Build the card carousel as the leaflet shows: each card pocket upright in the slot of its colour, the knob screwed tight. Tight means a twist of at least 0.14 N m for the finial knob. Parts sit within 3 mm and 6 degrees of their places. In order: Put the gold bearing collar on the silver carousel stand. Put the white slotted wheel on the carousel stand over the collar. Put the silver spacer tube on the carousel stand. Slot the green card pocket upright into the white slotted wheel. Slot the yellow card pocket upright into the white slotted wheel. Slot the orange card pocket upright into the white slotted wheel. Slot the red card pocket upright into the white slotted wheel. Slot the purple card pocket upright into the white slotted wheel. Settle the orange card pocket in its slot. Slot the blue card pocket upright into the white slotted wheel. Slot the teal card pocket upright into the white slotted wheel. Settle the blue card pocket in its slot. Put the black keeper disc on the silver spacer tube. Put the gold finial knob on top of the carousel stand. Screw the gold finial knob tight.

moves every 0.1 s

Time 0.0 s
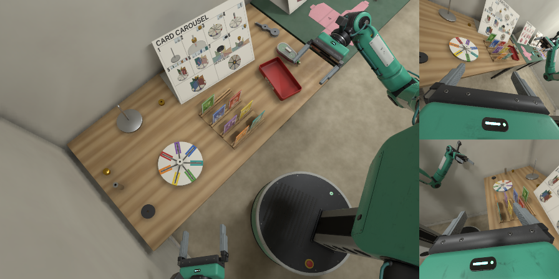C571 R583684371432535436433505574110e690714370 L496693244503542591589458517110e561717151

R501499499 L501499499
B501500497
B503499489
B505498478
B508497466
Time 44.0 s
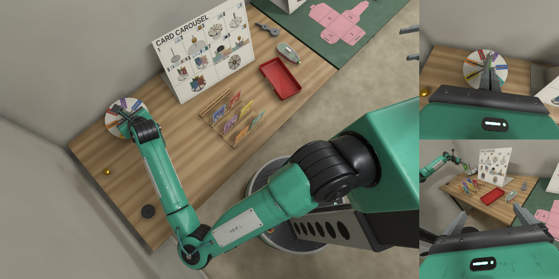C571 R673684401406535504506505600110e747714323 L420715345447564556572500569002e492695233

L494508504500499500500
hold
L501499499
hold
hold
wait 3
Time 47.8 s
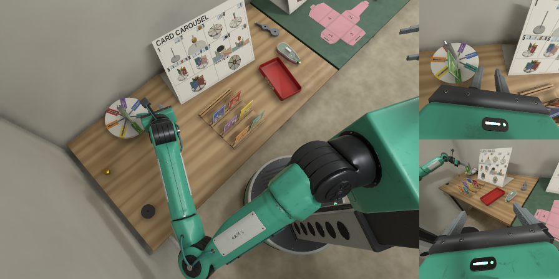C571 R673684401406535504506505600110e747714323 L451713352472564572593500536027e493690224

L552501508500520500500
L552501507500520500500
L552501506500520500500
L552501506500520500500e492487499
L552502506500519500500e490486502
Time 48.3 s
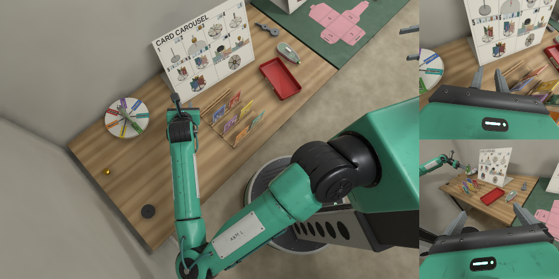C571 R673684401406535504506505600110e747714323 L479714356500564577600501499027e492685222

L552502506500519499505e489489506
L552501506500520499500e487490509
L552501505501520500503e485488513
L552501505501519500500
L552501505500519500500
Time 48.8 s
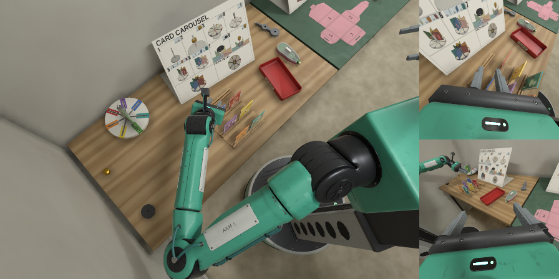C571 R673684401406535504506505600110e747714323 L508715360528564572593500464030e484679228

L552500505500520500500
L551501504500520500500
L549504503500519500500
L545508503500517500500
L530513502500511499505
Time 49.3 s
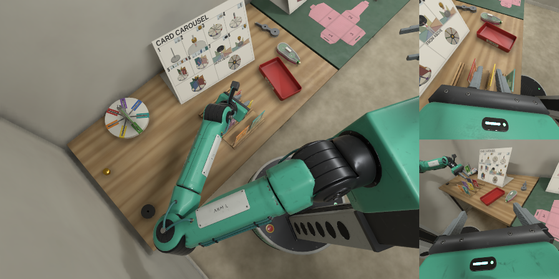C571 R673684402406535504506505600110e747714323 L535718362550565557575501434030e478680243

L514516501500506499500
L505511499500502500497
L501504499
hold
hold
hold
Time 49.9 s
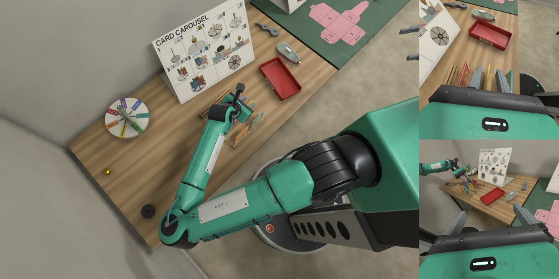C571 R673684401406535504506505600110e747714323 L538722363553564555572500430032e479685245

hold
hold
hold
L499499499
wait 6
L501507499500501500493
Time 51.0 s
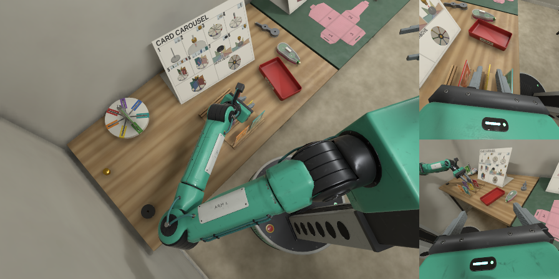C571 R673684401406535504506505600110e747714323 L538723363553564555571500430031e479685244

L501515499500502500486
L501517500500502500500
L501515499
L500508499500501500500
hold
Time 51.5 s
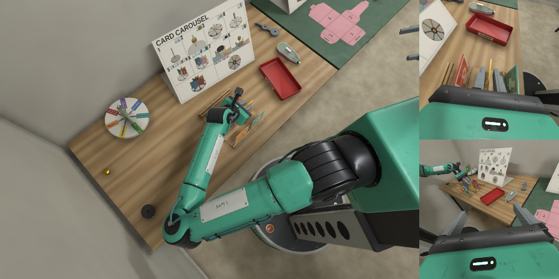C571 R673684401406535504506505600110e747714323 L538730363555564553569500428018e481688245

hold
L500500499500500500482
hold
hold
hold
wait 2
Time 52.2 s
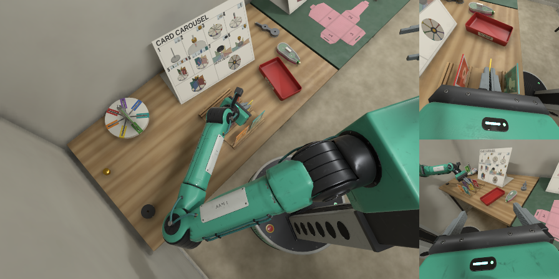C571 R673684401406535504506505600110e747714323 L538730363555564553569500428002e481688245

L501488499
L501476499
L500462499500499500500
L499451500500497500500
L498447499500495500500
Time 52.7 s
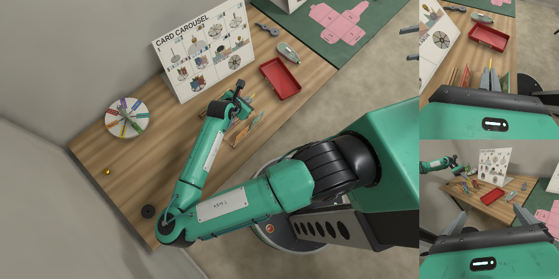C571 R673684401406535504506505600110e747714323 L538715363554565554571500430002e477681246

L494447498501494500500e489472499
L480455496501493500500e492469489
L465467493500493500500e501481478
L453482492500493499500
L446494490500493500500
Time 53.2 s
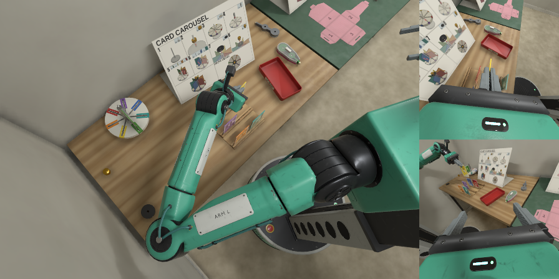C571 R674684401406535504506505600110e747714323 L524694360547564561579500439002e476671238

L444500489500493500500
L444501489500493500500
L444501490500493500500
L444501490500494501500
L444501489500494501500
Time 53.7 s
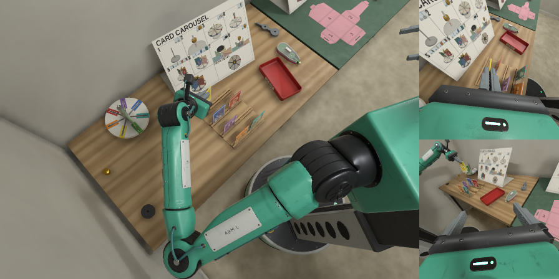C571 R673684401406535504506505600110e747714323 L493693355539564566586500449002e485681229

L444501489500493500500
L444501489500493500500e500499498
L444501489500494500500
L445501489500494501500
L445500489500493501500
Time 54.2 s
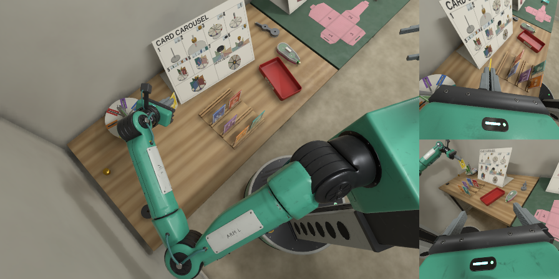C571 R673684401406535504506505600110e747714323 L463694349531564570591500460002e485681229

L445500489500493500500
L445500489499493500500
L445500489499493501500
L446500489500494501500
L446501489500494500500
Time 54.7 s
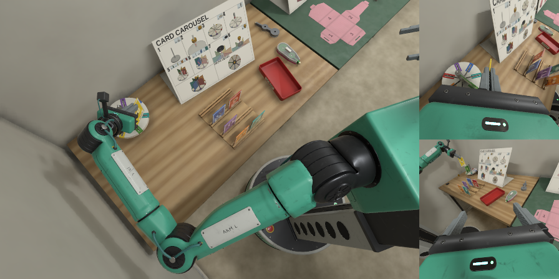C571 R673684401406535504506505600110e747714323 L432694343523564573596500471002e480677234

L446502490500493500500
L453513491500492501500e490487511
L462527493500492501500
L478540498500493501500
L493545504500494501500
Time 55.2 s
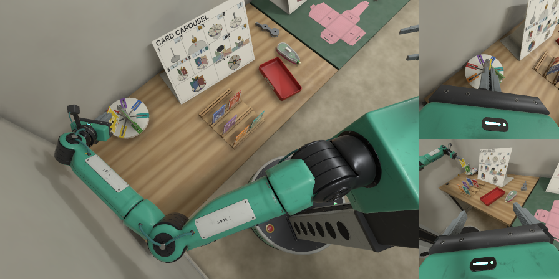C571 R673684401406535504506505600110e747714323 L409704339513564576599500483002e475673240

L501537508
L503523509
L503510506499499500500
hold
hold
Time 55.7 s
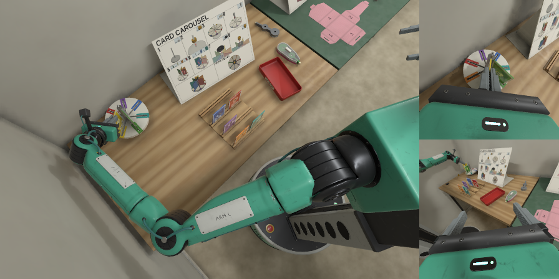C571 R673684401406535504506505600110e747714323 L409716343510565576599500487002e476677243

L501499499
hold
hold
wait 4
L502498499
hold
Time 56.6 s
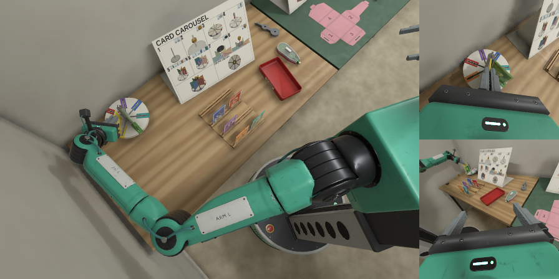C571 R673684401406535504506505600110e747714323 L409716343510565576599500487002e476677243

hold
hold
L503500503
L505502506501500500500
L504504505
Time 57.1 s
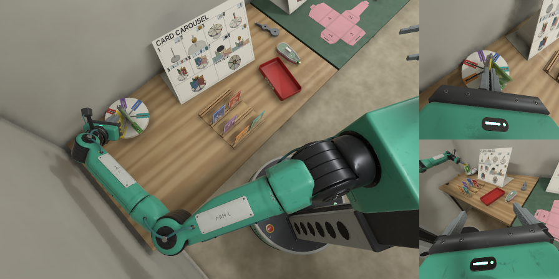C571 R673684401406535504506505600110e747714323 L411717345510564576599500487002e476678243

L502506501
L501507499
L501507499
L501507500
L501509500
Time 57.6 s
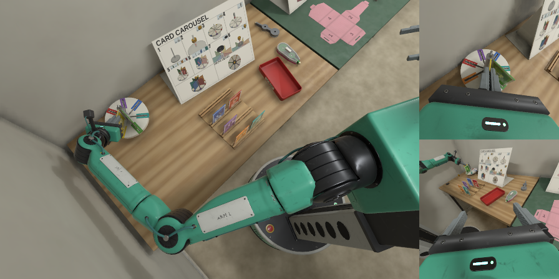C571 R674684401406535504506505600110e747714323 L411720344510563577599500487002e477679244

L501510500
hold
hold
L501503501
L501497500
L500494499
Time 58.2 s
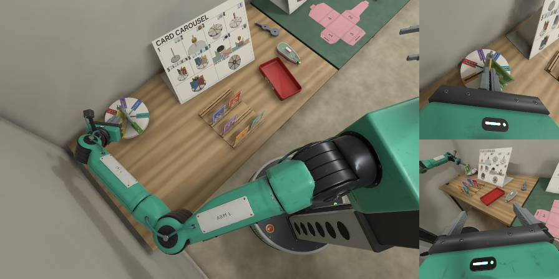C571 R673684401406535504506505600110e747714323 L411720345510564576599500487002e477679244

L500492498
L501492498
hold
hold
hold
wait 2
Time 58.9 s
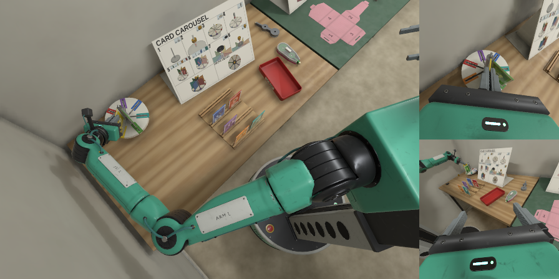C571 R673684401406535504506505600110e747714323 L410718344510564576599500487002e477678243

L501501499
L500504499
L500507500
L501507500
L501506500
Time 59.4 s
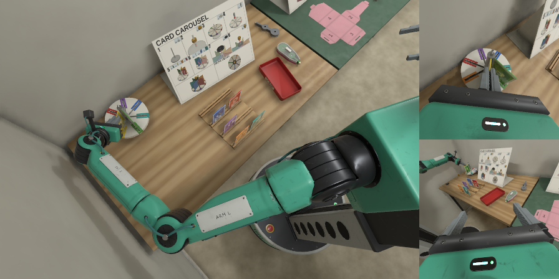C571 R673684401406535504506505600110e747714323 L410721344510564576599500487002e477679244

L501505499
L501503499
hold
hold
L501499499500498500500
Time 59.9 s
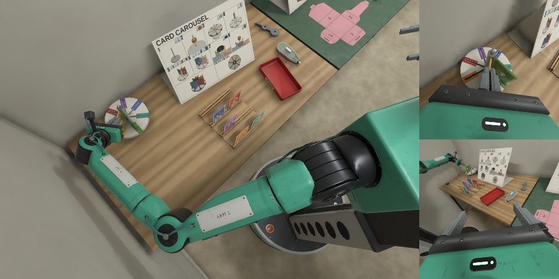C571 R673684401406535504506505600110e747714323 L410722344510564576599500487002e477680244

L501499499500495500500
L502499499499494500500
L503499499499493500500
L504499499500489500500
L506500498500484500500
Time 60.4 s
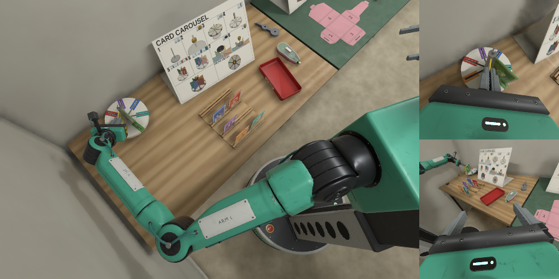C571 R673684401406535504506505600110e747714323 L411722344497564577600500504002e479680239

L507499499500482500500
L507499499499483500500
L506499500499483500500
L506500501500483500500e500487489
L507500501500483500500e500490492
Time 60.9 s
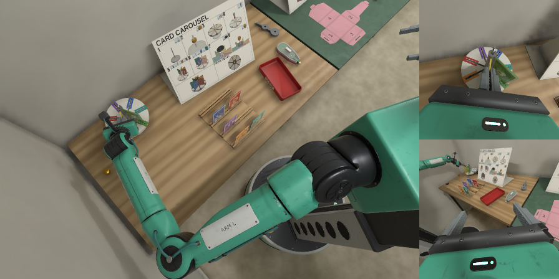C571 R673684401406535504506505600110e747714323 L415722345472564571593500537002e481674229

L507500501500483500500
L507500502500483499500
L507500502500482499500
L506500503500482499500e508525508
L505500503500483499500
